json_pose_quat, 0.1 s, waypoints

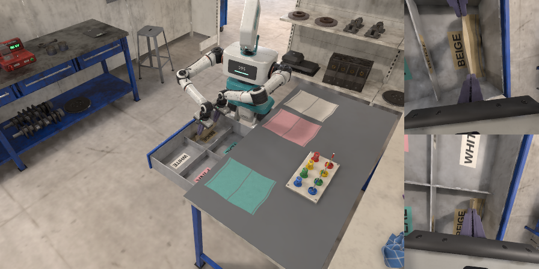R 457 -131 776, -2 -27 -96, -10 -96 27, 2. L 282 -113 775, -3 -27 -96, -10 -96 28, 2. Base. Camera 1602 698 2052, -60 -42 -67, -56 83 -2
{"right": {"position": [0.457, -0.131, 0.776], "rotation": [0.137, 0.989, -0.050, -0.005], "gripper": 0.002}, "left": {"position": [0.282, -0.113, 0.775], "rotation": [0.139, 0.989, -0.050, -0.009], "gripper": 0.002}, "base": [0.000, 0.000, 0.000]}

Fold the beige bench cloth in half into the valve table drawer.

{"right": {"position": [0.458, -0.121, 0.765], "rotation": [0.139, 0.989, -0.047, -0.003], "gripper": 0.000}, "left": {"position": [0.282, -0.103, 0.764], "gripper": 0.000}}
